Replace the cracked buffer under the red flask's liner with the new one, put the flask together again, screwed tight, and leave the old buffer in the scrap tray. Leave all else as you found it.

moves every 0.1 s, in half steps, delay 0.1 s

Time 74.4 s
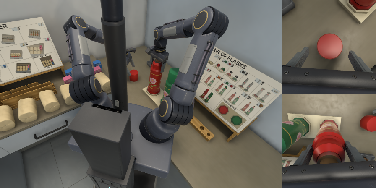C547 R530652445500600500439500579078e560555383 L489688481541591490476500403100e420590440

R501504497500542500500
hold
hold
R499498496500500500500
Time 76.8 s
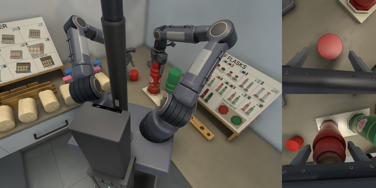C547 R530653445500600500559500419092e580569389 L489688481541591490476500403100e420590440

R501498497500372500500
R499498498500378500500
R499498498500400500500e520530514
R499500498500426500474
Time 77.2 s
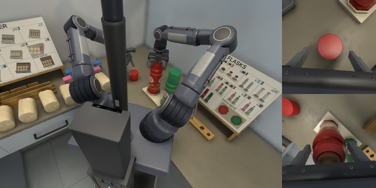C547 R530652444500600500600500494092e585575391 L489688481541591490476500403100e420590440

R499500498500460500500
R499500498500486500500
hold
hold
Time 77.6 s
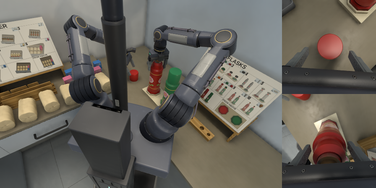C547 R530653445500600500596500529092e587578393 L489688481541591490476500403100e420590440

hold
hold
hold
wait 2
R499498496500550500500
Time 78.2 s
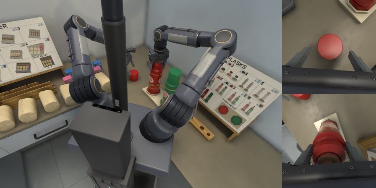C547 R530653445500600500596500529078e587578393 L489688481541591490476500403100e420590440

R499498496500600500500
R499498496500626500500
R499498498500626500500e478474491
R499498498500626500500
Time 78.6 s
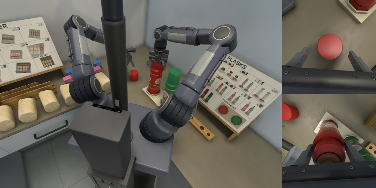C547 R530653444500600500593500464078e584573391 L489688481541591490476500403100e420590441

R499498498500628500500 L499498498
R499498498500628500500
R499498498500628500500
R499498498500626500500e477480493
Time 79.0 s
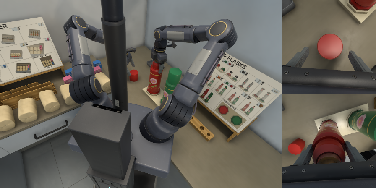C547 R530653444500600499529500404078e578567389 L489688481541591490476500403100e420590440

R499498498500626500500
R499498498500630500500
R499498498500626500500
R499498498499628498500
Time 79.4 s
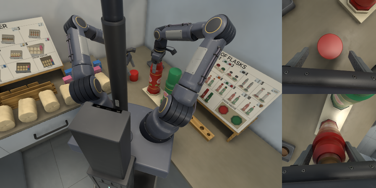C547 R530653445499600500444499417078e573563387 L489688481541591490476500403100e420590440

R501500497500628500500
R501500497500630500500e475486496
R501498497500626500500
R499498498498628501500
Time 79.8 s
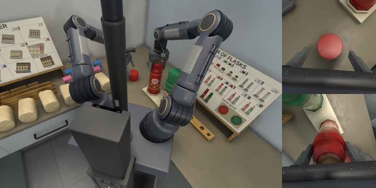C547 R530653445500600500400500492078e567559385 L489688481541591490476500403100e420590440

R499498498498628501500
R499498496500628500500
R499498498500624500500
R499498498500600500500
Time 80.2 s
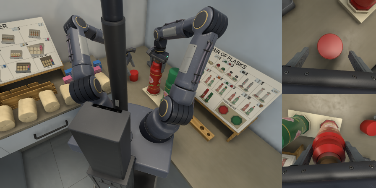C547 R530653444500600500432500574078e561556383 L489688481541591490476500403100e420590440

R499498498500572500514
R501498497500540500500
hold
hold
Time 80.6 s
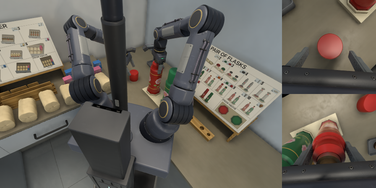C547 R530653445500600500471500596083e557554383 L489688481541591490476500403100e420590440

hold
hold
R501500497500492500500
R499500498500450500500e521508506
R499498498501404502500
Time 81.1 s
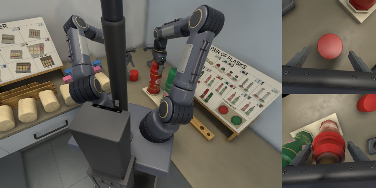C547 R530653445500600499469501595092e557554383 L489688481541591490476500403100e420590440

R501498497501378502500
R501500497500374500500
R499500496500374500500
R499500498500374500500
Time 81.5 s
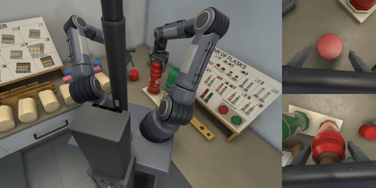C547 R530653445500600500412500547092e563557384 L489688481541591490476500403100e420590440

R501498497500372500500
R501498497500372500500
R501498497502372499500e533522510
R499500498501372502500
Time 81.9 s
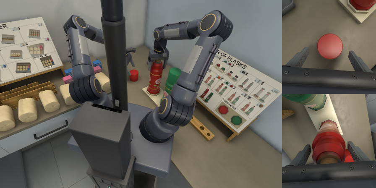C547 R530653445500600499408500461092e568560385 L489688481541591490476500403100e420590440

R501500497500372500500
R499500498500374500500
R499498496500376500500
R499500498500374500500
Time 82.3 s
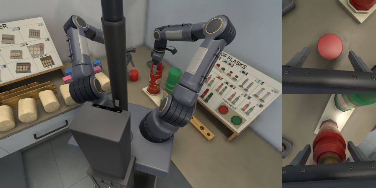C547 R530653445500600500474500404092e575564387 L489688481541591490476500403100e420590440

R501498497500370500500e530530513
R501500497500372500500
R501500497500372500500
R499500498501372502500
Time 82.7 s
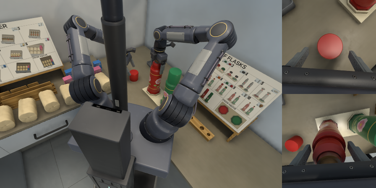C547 R530653444500600499559499419092e580569390 L489688481541591490476500403100e420590440

R499498498501372502500e528534514
R501498497500378500500
R499498498502398499500
R499500498502424499474
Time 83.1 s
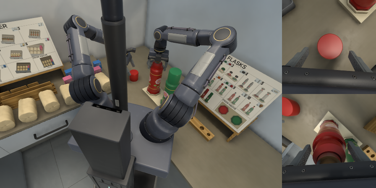C547 R530653444500600499600500494092e585576392 L489688481541591490476500403100e420590440

R499500498500460500500
hold
R499498498
hold
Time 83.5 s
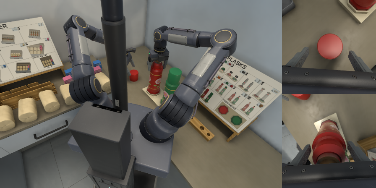C547 R530653445500600500596500529092e587578393 L489688481541591490476500403100e420590440

hold
hold
hold
R499498496500550500500
R499498498500600500500e485480493
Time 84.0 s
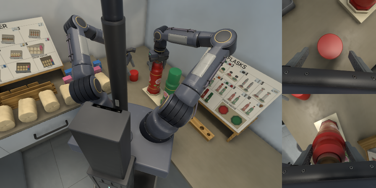C547 R530653445500600500596500529078e587578393 L489688481541591490476500403100e420590440

R499498496500626500500
R499498498500624500500
R499498498500626500500
R499498498500628500500e477476493
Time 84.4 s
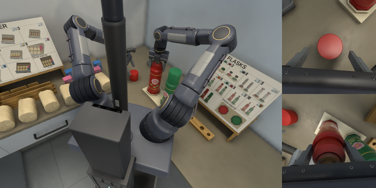C547 R530653445500600500589500454078e583572391 L489688481541591490476500403100e420590440

R499498496500630500500
R499498498500628500500
R499498498500630500500
R499498498500630500500
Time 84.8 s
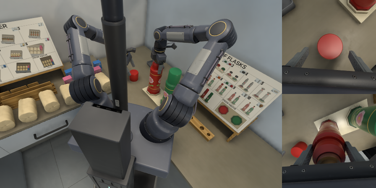C547 R530653445500600500520500402078e578567388 L489688481541591490476500403100e420590440

R499498498500628500500
R499498498500626500500e477484495
R499498498500628500500
R499498498500628500500
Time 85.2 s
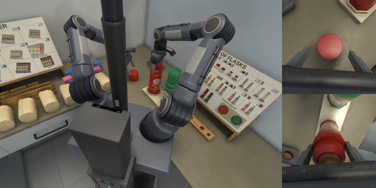C547 R530654445500600500435500424078e572562386 L489688481541591490476500403100e420590440

R501498497500628500500
R499498498500626500500
R501498497500628500500
R499498498500628500500
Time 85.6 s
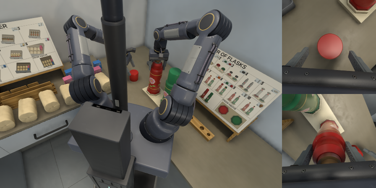C547 R530654445500600500400500503078e566558385 L489688481541591490476500403100e420590440

R499498498500628500500
R499498496500624500500e478492497
R501498496501600502500
R501498497501574502514
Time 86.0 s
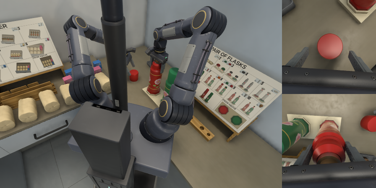C547 R530654445501600500440501580078e560555383 L489688481541591490476500403100e420590440

R499498498501542502500
hold
hold
hold
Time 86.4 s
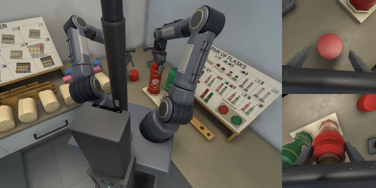C547 R530654445500600500471500596083e558555383 L489688481541591490476500403100e420590440

hold
R501498497500492500500
R501498497500450500500
R501500497500404500500
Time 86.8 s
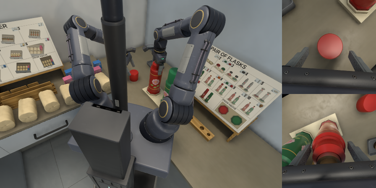C547 R530654445500600500469500595092e558555383 L489688481541591490476500403100e420590440

R501500497500378500500
R501500497500374500500
R499498498500372500500
R499500498500374500500
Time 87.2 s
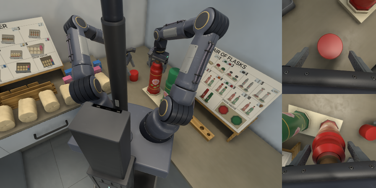C547 R530654445500600500412500547092e563557384 L489688481541591490476500403100e420590440

R499500498500372500500
R501500497500372500500e534522512
R501498497500374500500
R501498497500374500500
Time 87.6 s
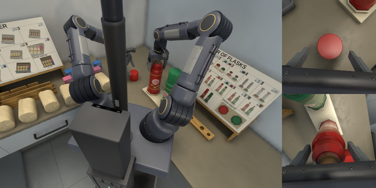C547 R530654445500600499408499460092e569560386 L489688481541591490476500403100e420590440

R499498498502372499500
R499500498502372499500
R501500496500372500500e532528512
R501500497500374500500
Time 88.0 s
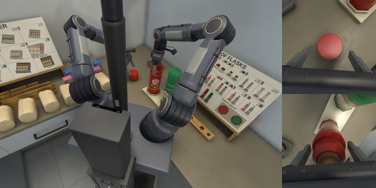C547 R530654445500600500474500403092e574564387 L489688481541591490476500403100e420590440

R501498497500372500500
R499498498500372500500
R499498498500372500500
R499500498500374500500e529534516
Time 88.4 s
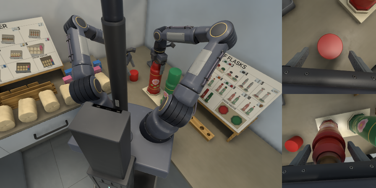C547 R530654444500600500559500419092e580570390 L489688481541591490476500403100e420590440

R499500498500374500500
R501500497500376500500
R501498497500398500500
R499498496500424500474
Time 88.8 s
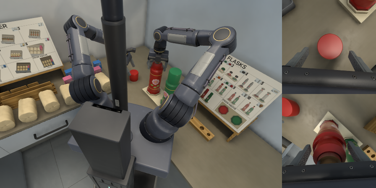C547 R530654445500600500600500494092e585576392 L489688481541591490476500403100e420590440

R499500498500458500500
R499500498
hold
hold
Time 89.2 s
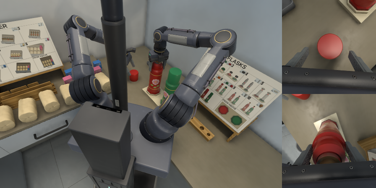C547 R530654445500600499596500530078e587578393 L489688481541591490476500403100e420590440

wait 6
R499496498
hold
hold
R499496498501548502500
R499496498501596502500e487480492
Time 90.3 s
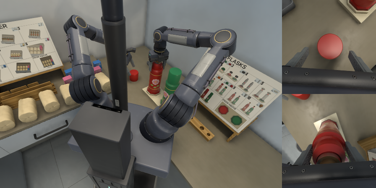C547 R530654445500600499596500528078e587578393 L489688481541591490476500403100e420590440

R499496496500622500500
R497496497500620500500
R499498496500622500500e478474491
R499498496500622500500
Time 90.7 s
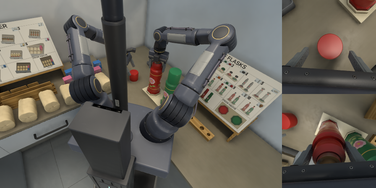C547 R530654445500600500585500447078e583573391 L489688481541591490476500403100e420590440

R499498498500622500500
R499498498500622500500
R499498498500622500500
R499498498500622500500e478482493
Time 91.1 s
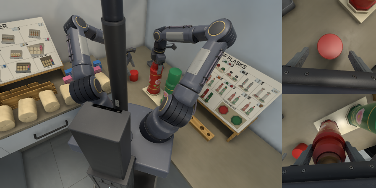C547 R530654445500600500516500401078e578567389 L489688481541591490476500403100e420590440

R499496498500624500500
R499496496500622500500
R499498496500622500500
R501498496500624500500
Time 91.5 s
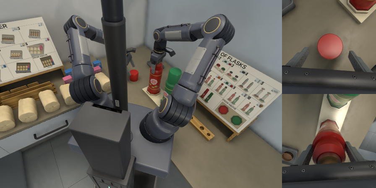C547 R530654445500600500435500424078e572563387 L489688481541591490476500403100e420590440

R501498497499622503500
R499498498499624503500
R499498496498620501500e478490499
R499498496498622501500
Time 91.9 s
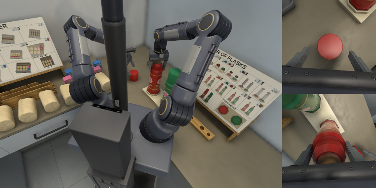C547 R530654445500600500400500501078e566559385 L489688481541591490476500403100e420590440

R499498496499622503500
R499498496499622503500
R497500497501620502500
R499500498500618500500
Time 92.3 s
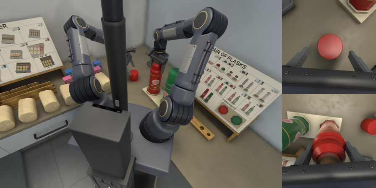C547 R530655444500600500435500576078e561556384 L489688481541591490476500403100e420590440

R499500498501596502500
R499500498501568502500
R499500498500536500500
hold
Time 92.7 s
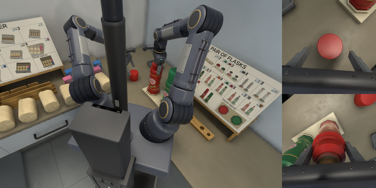C547 R530655444500600500487500599078e556554383 L489688481541591490476500403100e420590440

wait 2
R501500497500510500514
R501500497500510500510
hold
R499498498
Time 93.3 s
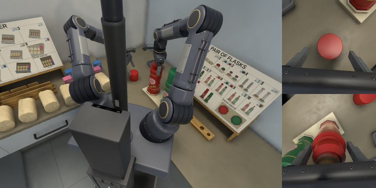C547 R530655444500600500489500599092e556554383 L489688481541591490476500403100e420590440

R499490498500488500500
R499474498500458500500
R501462497501436502500
R501456497501428502500
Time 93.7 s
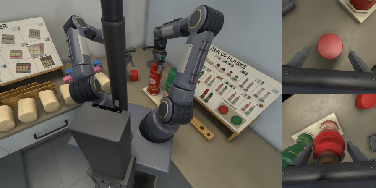C547 R529652445500600499472500596088e556554382 L489688481541591490476500403100e420590440

R501466497500442500493e521502493
R501482497500470500500
R501494497500490500493
hold
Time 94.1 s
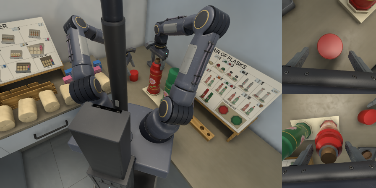C547 R530646444499600500443500582074e560554380 L489688481541591490476500403100e420590440

R499500498500500500493
hold
R499500498500502500493
R501498497
